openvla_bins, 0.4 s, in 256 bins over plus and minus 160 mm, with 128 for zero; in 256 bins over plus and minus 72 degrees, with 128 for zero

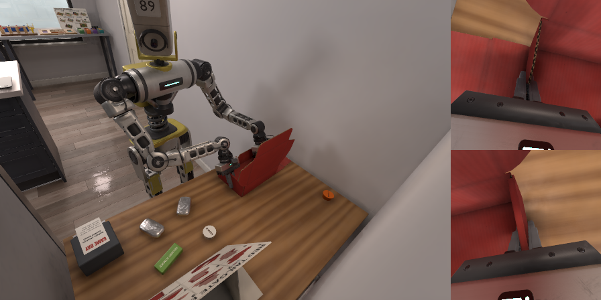R 35 166 1000, 24 94 24, -75 34 -57, 11. L 222 76 1147, 26 93 25, -75 36 -55, 3. Base. Camera 1567, 8 -79 -61

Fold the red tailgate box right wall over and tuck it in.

128 131 130 129 127 128 22 128 128 128 128 128 128 0 128 128 128
